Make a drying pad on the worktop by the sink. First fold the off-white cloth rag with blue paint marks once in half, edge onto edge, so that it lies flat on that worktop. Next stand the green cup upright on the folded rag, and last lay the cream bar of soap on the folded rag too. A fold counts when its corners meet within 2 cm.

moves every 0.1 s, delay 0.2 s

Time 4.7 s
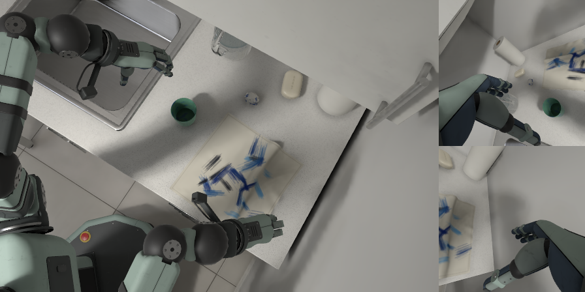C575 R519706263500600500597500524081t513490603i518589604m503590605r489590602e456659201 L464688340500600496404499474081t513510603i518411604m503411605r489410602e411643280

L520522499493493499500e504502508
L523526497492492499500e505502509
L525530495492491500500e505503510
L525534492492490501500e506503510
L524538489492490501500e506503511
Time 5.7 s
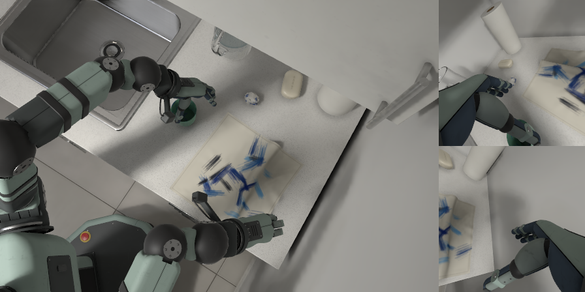C575 R519706263501600500597500524081t513490603i518589604m503590605r489590602e456659201 L487721331502595469417484446081t513510603i518411604m503411605r489410602e415645289

L503535465498491507500e505505511
L498531464500492507500e504505511
L494526464502494507500e504505511
L491519466504495506500e504505511
L488513468506496505500e503504510
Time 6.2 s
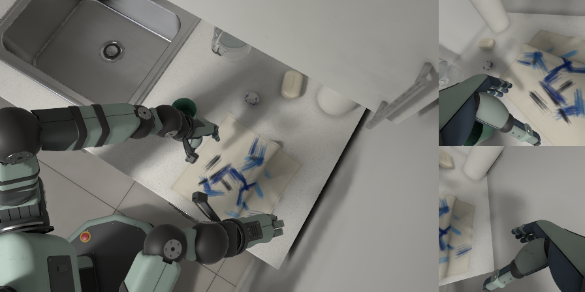C575 R519706263500600500597500524081t513490603i518589604m503590605r489590602e456659201 L489743311494593465431471434081t513510603i518411604m503411605r489410602e416648296

L486507471507497504500e503504510
L486501476508498503500e502504509
L486496480508499501500e502504509
L486492484509500500500e501503508
L486489488509500499500e501503508
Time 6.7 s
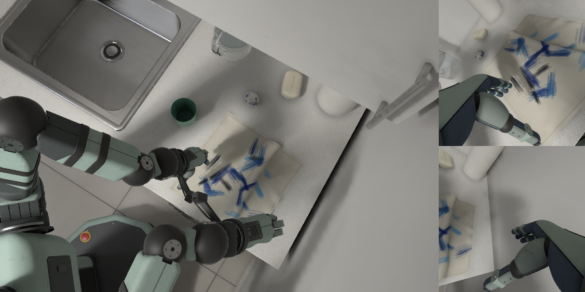C575 R519706263500600500597500524081t513490603i518589604m503590605r489590602e456659201 L482746297490597476436476427081t513510603i518411604m503411605r489410602e416650302

L487488492509499498500e500504508
L488487495508499497500e500504507
L489486497508499496500e500503507
L491486499507499496500e500502506
L492487500506499497500e500502504
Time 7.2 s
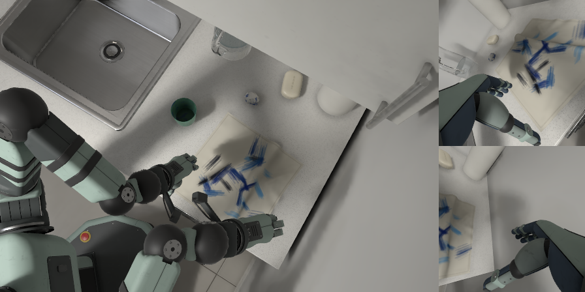C575 R519706263500600500597500524081t513490603i518589604m503590605r489590602e456659201 L477740293494599491436489424081t513510603i518411604m503411605r489410602e415651305

L494489501505499498500e500502504
L496492500503499498500e501501503
L497495499502500498500e501501502
hold
L499499499
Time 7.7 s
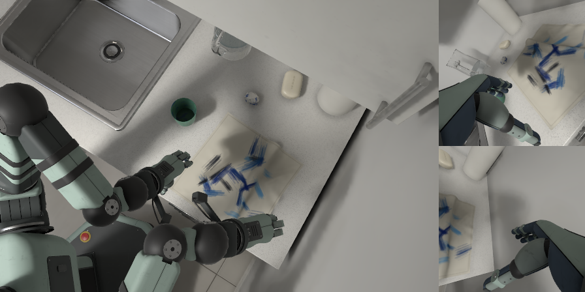C575 R519706263500600500597500524081t513490603i518589604m503590605r489590602e456659201 L474734294500600500437500422081t513510603i518411604m503411605r489410602e415652308

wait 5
L498499498
hold
hold
hold
L499499499
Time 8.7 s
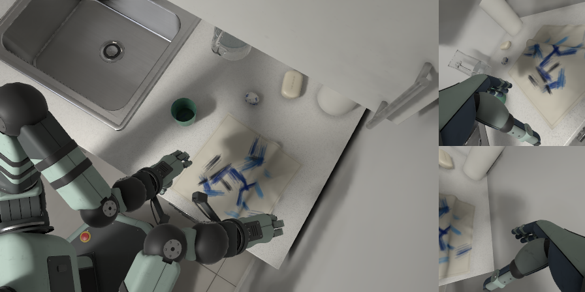C575 R519706263500600500597500524081t513490603i518589604m503590605r489590602e456659201 L473734294500600500437500423081t513510603i518411604m503411605r489410602e414652308

Li501500500r500509501
Lm501500500r500536496
Li502500500m502500500r502554473
Lr502545457
Lr502521462
Lr501504480
hold
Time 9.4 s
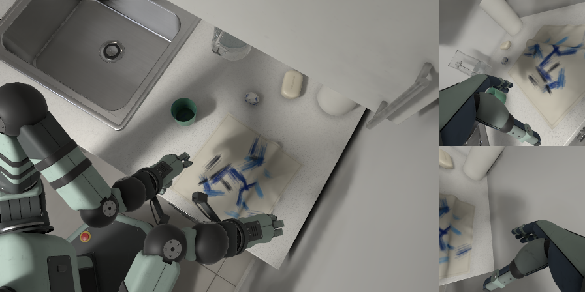C575 R519706263500600500597500524081t513490603i518589604m503590605r489590602e456659201 L473734294500600500437500423081t513510603i520411604m505411605r491466570e414652308

Lr500500496
Lr500499496
Ri501500500r500491501 Lr500499497
Rm501500500r500464495
Ri502500500m502500500r502446473
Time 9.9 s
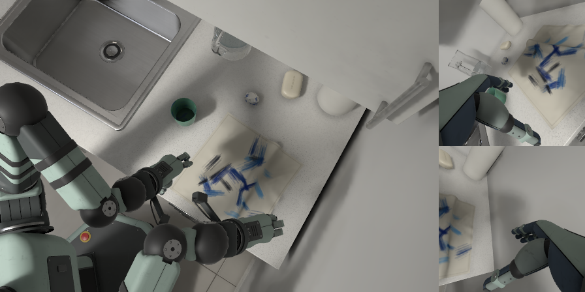C575 R519706263500600500597500524081t513490603i518589604m503590605r489590602e456659201 L473734294500600500437500423081t513511603i520411604m505411605r492466556e414652308

Rr502456456
Rr502480460
Rr501497478
hold
Ri500499501r500500497 Li500501501
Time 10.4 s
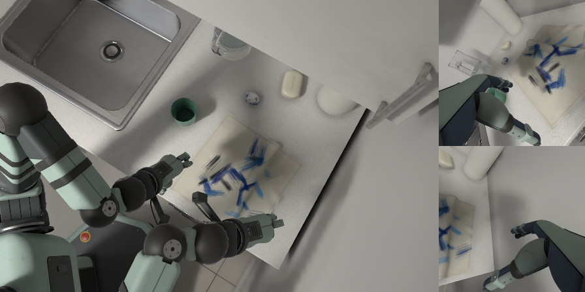C575 R519706263500600500597500524081t513490603i520589604m505590605r491534560e456659201 L473734294500600500437500423081t513511603i520411604m505411605r492466555e414652308

R500503498500498500500t500503501i500494501m500496500 L499501499500499500500t500496501i500506501m500504500
R500509497500494500500t500507501i500490501m500493500 L499503499500498500500t500493501i500510501m500507500e504498494
R501515497500490500500t500510501i500489500m500490500 L499506499500497500500t500490501i500511500m500510500e504497491
R501519496500488500500t500511500m500489500 L499508498500496500500t500490500m500511500e505498490
R501521497501486500500t500511500i500494499m500489500 L499509499500496500500t500489500i500506499m500511500e507500492
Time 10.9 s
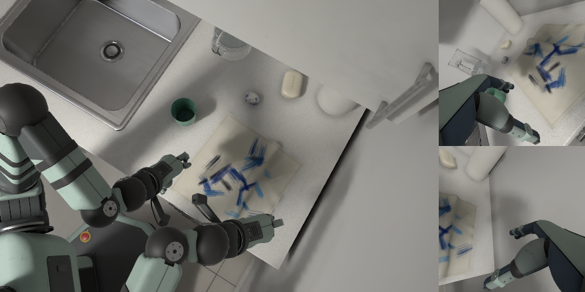C575 R519709262500600500595500530076t513494604i520580607m505585605r491534555e458660197 L473735295500600500438500421075t513505604i520420607m505416605r492466555e415651306

R501522497501485500500t500511500i500493500m500489500 L499510499500497500500t500489500i500507500m500511500e510502495
R501524497500485500500t500511500i500490500m500489500 L499511499t500489500i500510500m500511500
R501524497500485500500t500511500i500489500m500489500 L499512499500499500500t500488500i500511500m500511500
R501523498500485500500t500511500i500489500m500489500 L498511500t500492500m500508500
R501522498500485500500t500508499i500497499m500496499 L498511499t500492499i500503500m500504499r500500499
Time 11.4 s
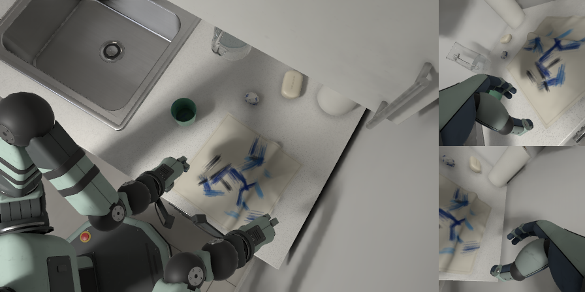C575 R520720261501600500585499552048t513509605i520569605m505569605r491534555e465662189 L473740294500600500442500418048t513491605i520431605m505431605r492466555e419651303

R500521497500485500500t500498500i500499500m500499500 L499511499t500501500i500501500m500501500r500501500
R500521497501485501500t500499500i500498500m500498500 L499510499t500499500i500504500m500503500r500500501
R501521498501486501500t500499500i500499500m500499500 L499508500i500501500m500501500r500500501
R501522498500488500500t501514497i500495499m500494498r500500499 L499508500t501486497i500507498m500506498r500499499
R500524498500492500500t500501500i500499500m500499500r500500501 L499508499t500499500i500501500m500501500r500500499
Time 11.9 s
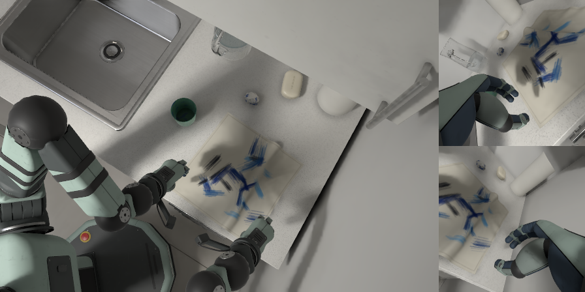C575 R521734260500600500565500576031t513516604i520560605m505560605r491534555e473670181 L473747294500600500443500418031t513483604i520440605m505439605r492466556e424654303

R500527499t500502500r500500501 L499507499t500497500i500502500m500501500
R500526499t501509498i499494499m500495499r500500499 L499505500t501490498i499506499m500505499r500500498
R499523499t500499500i500500501m500501500r501500500 L499505500t500502500i500499500m500499500r500500501
R498519499t500497501r501500500 L499505500t499504501m500499501r500500501
R498515499i501503501r500500501e506512501 L499504499i501496501
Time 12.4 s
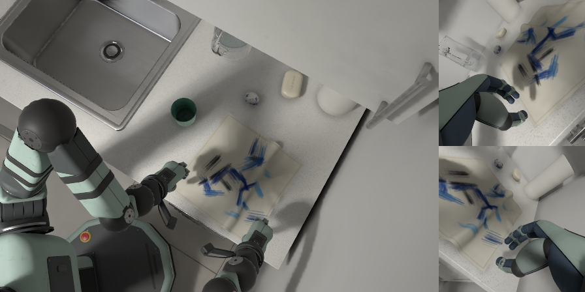C575 R522748260500600500558500582018t513526603i519556605m505556604r491534555e477677181 L473751294500600500443500418016t514473603i519445604m505444604r492466554e427655302

R499509499m500501501 L499503499
hold
hold
R499500500
hold
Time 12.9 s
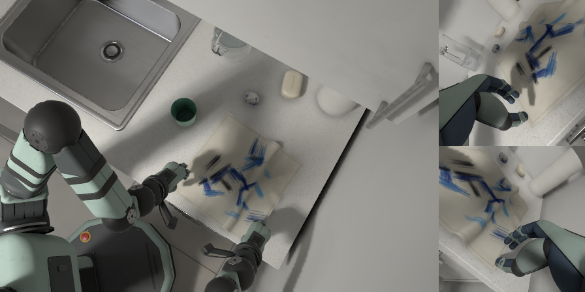C575 R522753260500600500558500582026t513520605i520558606m505559605r492534556e479679181 L473753294500600500443500418026t512480605i520441605m505442605r492466555e428656302

R499501499 L499500499
R499504499 L498504499
R499508499 L497508499
R499509499 L498509499
R499509499 L498508499
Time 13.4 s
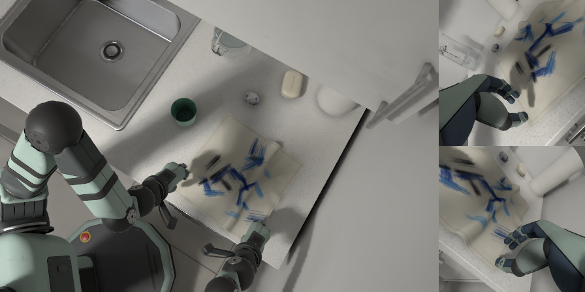C575 R522755260500600500558500582026t513520605i520558606m505558605r492534556e479681181 L473755294500600500443500418026t512480605i520441605m505442605r492466555e429657302

R499507499 L498507499
R499506499 L498505499
R499504499 L499503499
R498503500 L499503499
R498503499 L499503499
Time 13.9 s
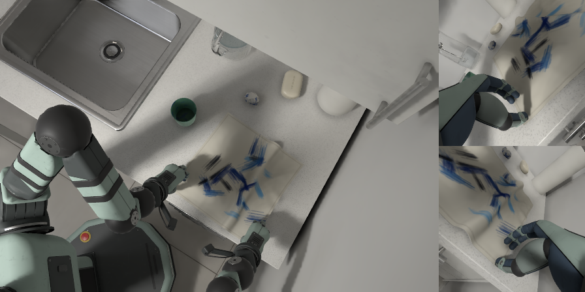C575 R522759260500600500558500582026t513520605i520558606m505558605r492534556e480682181 L472759294500600500443500418026t512480605i520441605m505442605r492466555e432659301

Ri500501500m500501500 L499502500
R499503499
hold
hold
hold
L500501500
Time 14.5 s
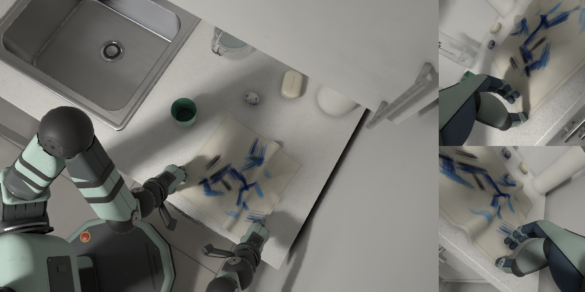C575 R522759260500600501558500582026t513520604i520558605m505558605r492534556e480682181 L472760294500600500443500418026t512480605i520441605m505442605r492466555e433659300

Ri500501500 L500502500
L499502499
Ri500501500 L499503499m500499500
Lt501500500
Rm501501501
Rt500499500i500501500
hold
Rt500502500i500498500m500499500 Lt501498500i500502500m500501500
Rt500505500i500495500m499495500 Lt501495500i500505500m500504500
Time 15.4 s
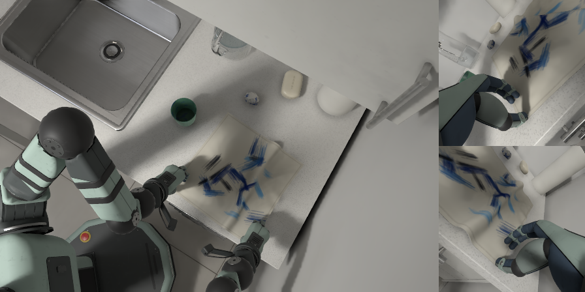C575 R522759260500600501558499582026t513520604i520559605m506558605r492534556e480683181 L472760294500600500443500418026t512480604i520442605m505442605r492466555e433660300

L499502500
Rt500505500i500495500m500495500 Lt501495500i500505500m500504500
Rt500504500i500495500m500495500 Lt500496500i500505500m500504500
Rt500504500i500495500m500496500 Lt500496500i500505500m500504500
Rt500504500i500495500m500496500 Lt500496500i500505500m500504500
Rt500504500i500495500m500496500 Lt500496500i500505500m500504500
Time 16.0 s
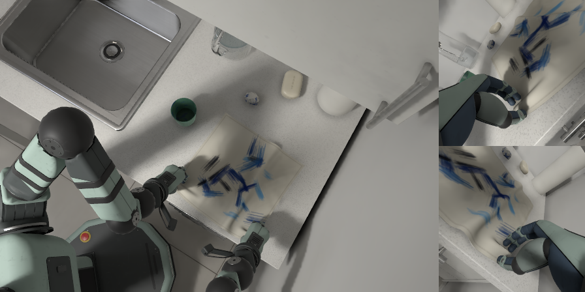C575 R522759260500600501558500582014t513525604i520552605m505551605r492534556e480683181 L472760294500600500443500418014t512474604i520448605m505447605r492466555e433660300

Rt500505500i500495500m500496500 Lt500496500i500505500m500504500
Rt500505500i500494500m500496500 Lt500495500i500505500m500504500
Rt500505500i500494500m500496500 Lt500495500i500506500m500504500
Rt500506499i499493498m500495500 Lt500494500i500506499m500505500
Rt501502499i499492498m500495500 Lt500499500i500506499m500506500
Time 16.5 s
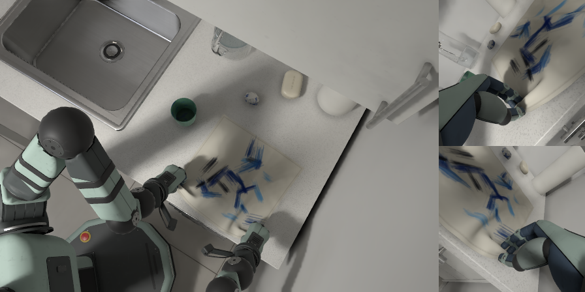C575 R522759260500600501558500582004t512529605i521546606m505545605r492534556e480683181 L472760294500600500443500418004t512470605i520455606m505452605r492466555e433660300

Rm500495500 Lt501489497i498504499m500505498
Rt501504499i499498499m500499499 Lt502476490i496509496m499511494r500500498
Rt503517494i497494497m499495496r500500498 L499502499t504464482i494513493m498516490
Rt504528488i495489495m499490493 Lt504464481i495515492m498517490r500500497
Rt506533482i494485492m498486491r500500497
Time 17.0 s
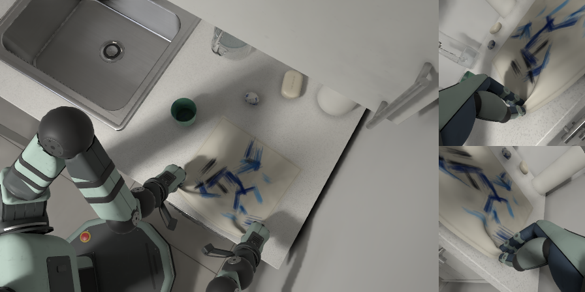C575 R522759260500600501558500582000t511530605i520540605m505541605r492534556e480683181 L472760294500600500443500418000t513469605i519460605m505454606r492466555e433660300

Rt506532483 L499502500m498514492r500500498
Ri494488493r500500498 Lr500500498
Rr500500498 Lr500500498
Ri494487493r500500498 Lr500500498
Ri494486492r500500498 Lr500500498
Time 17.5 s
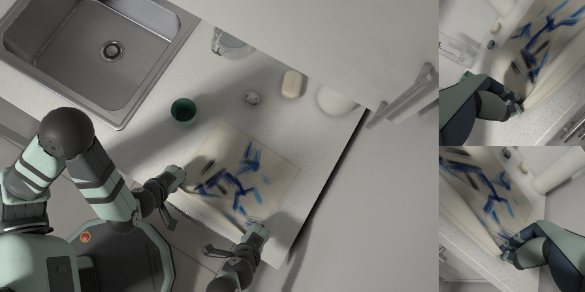C575 R522759260500600501558500582000t511533604i520539604m505542605r492534551e480683181 L472760294500600500443500418000t512466605i520460605m505457604r492466550e433660300

Rr500500498 Lr500500498
Rr500500498 Lr500499498
Ri494486493r500501498
hold
R499502500t506531483r500501499 L499501500r500499499
R499498500r500501499 L499497500
R499493499 L499492500
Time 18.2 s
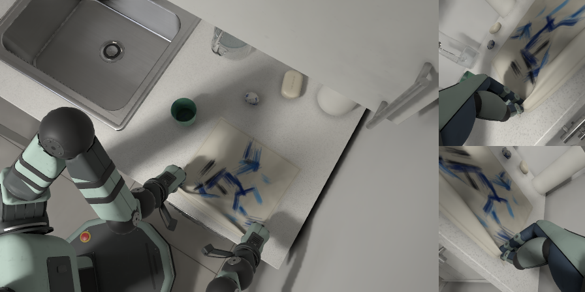C575 R522759260500600501558500582000t511533604i520539604m506542605r492535548e480683181 L472760294500600500443500418000t512466605i520460605m505457604r492465548e433660300

R499487499r500501499 L498487500
R499483499 L497484500r500499500
R499483499 L497484500
R500485499 L498486500
R500491499 L500492500
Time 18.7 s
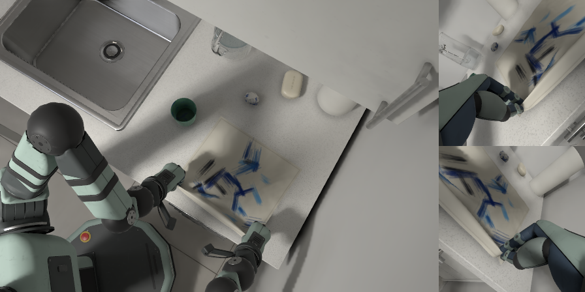C575 R522754260500600500558500582000t511533604i520539604m506542605r492536547e479680181 L472754294500600500443500418000t512466605i520460605m505457604r492464547e429657301

L500497499
hold
hold
hold
hold
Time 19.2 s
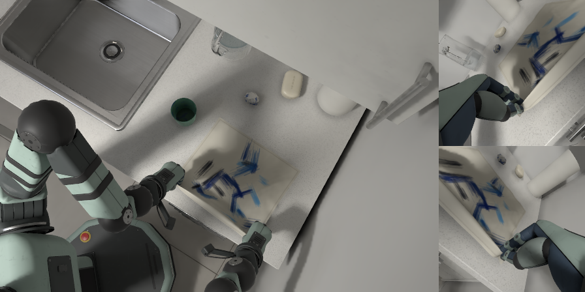C575 R522751260500600500558500582000t511533604i520539604m506542605r492536547e478678180 L472752294500600500443500418000t512466605i520460605m505457604r492463547e426655301

L498500501
R498499499
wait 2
R499497499500500499500 L499497499
R500486499501500498500 L499486499
R499472500502500497500 L500472500
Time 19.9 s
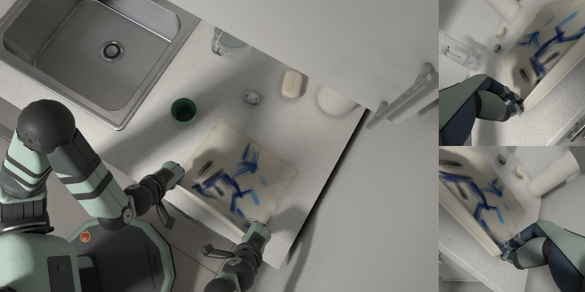C575 R522751259500600500558500582000t511533604i520539604m506542605r492536547e478677180 L472752294500600500443500418000t512466605i520460605m505457604r492463547e426655302

R498458500504500495500 L499459500
R499450500504500494500 L499450500e470487504
R499447501504500494500 L500447500
R500446502505500494500 L501446501
R501447501505500494500e488487493 L501447500
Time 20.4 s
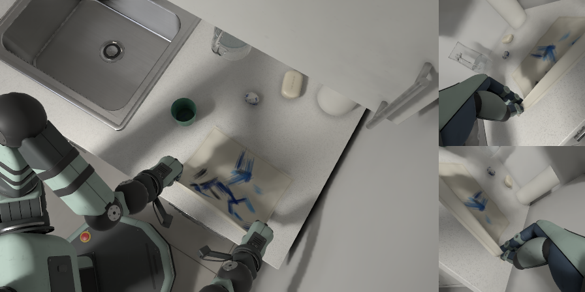C575 R522731260508600506557491581000t511533604i520539604m506542605r492536547e471667176 L472732294500600500443500418000t512466605i520460605m505457604r492463547e410648303

R501447501505499494500 L501446500
R502451503505499494500 L503450503501501500500e487494490
R504457507504500494500 L505458507501501499500e495497495
R508481514503500496500 L509481513502500497500e501500500
R512503520503500497500 L513502519502500496500e505502506
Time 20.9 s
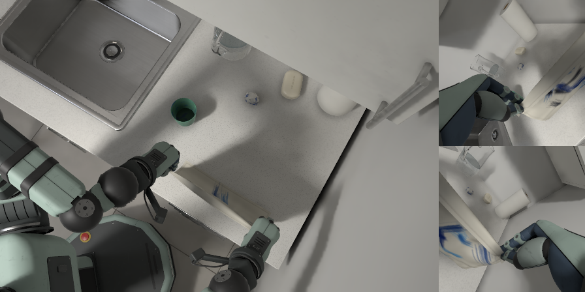C575 R523705261518597515555477580000t511533604i520539604m506542605r492536547e466661174 L474706296500600500442500418000t512466605i520460605m505457604r492463547e400644299

R515514521503500498500 L515513522502500496500
R515517520503500498500 L514517521502500496500
R514521521503500497500 L514521521502500494500
R514524522503500496500 L514524522503500493500
R514527522503500496500 L514526522503500494500
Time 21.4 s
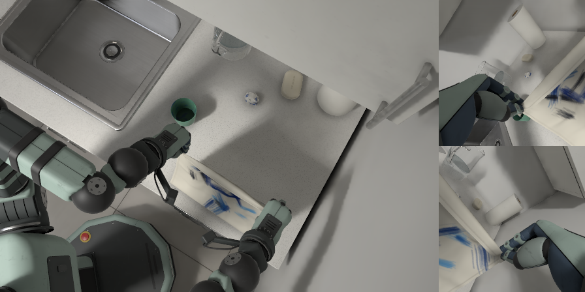C575 R531706273524595520554470579000t511534604i520539604m506542605r492536547e470666185 L482707307507600504442507419000t512466605i520460605m505457604r492463547e403647305

R515529521503500497500 L514529521503500494500
R515530521503500497500 L515530521502500494500e518516518
R514530520503500497500 L514529520502500495500e519519520
R512527518503500498500 L512526518502500496500
R510523514503500498500 L509523514502500496500
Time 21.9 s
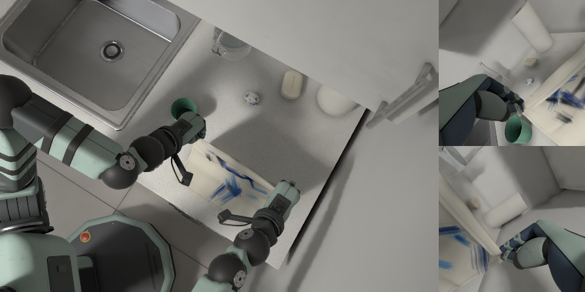C575 R539720284529593525552463577000t511534604i520539604m506542605r492536547e474676194 L490721318517598508444516419000t512466605i520460605m505457604r492463547e410652312

R507518510502500498500 L507518510502500497500
R505513507 L505512507501500498500
R502506503501500499500 L502506504
R499501500 L500502501500500499500
hold
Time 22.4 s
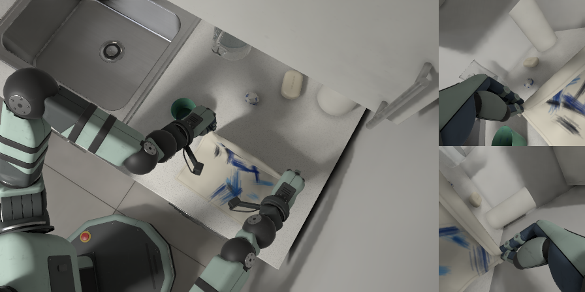C575 R545732293531591528551459576000t511534604i520539604m506542605r492536547e476688203 L495733326522597511445522419000t512466605i520460605m505457604r492463547e416658318

hold
hold
hold
L499498498
R499499498 L500498498
hold
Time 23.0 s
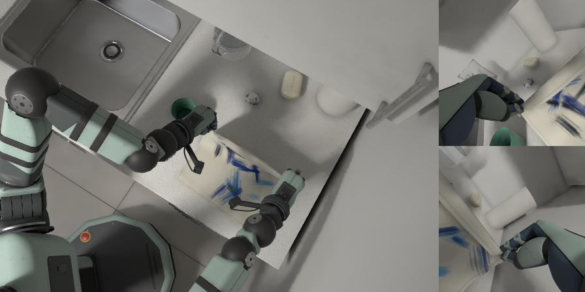C575 R545732293532590528550459576000t511534604i520539604m506542605r492536547e477688203 L496733327523597511445522419000t512466605i520460605m505457604r492463547e416659318

hold
hold
hold
R496500494497500503500 L496501494499500502500
R493502490494500507500 L492502489498500505500
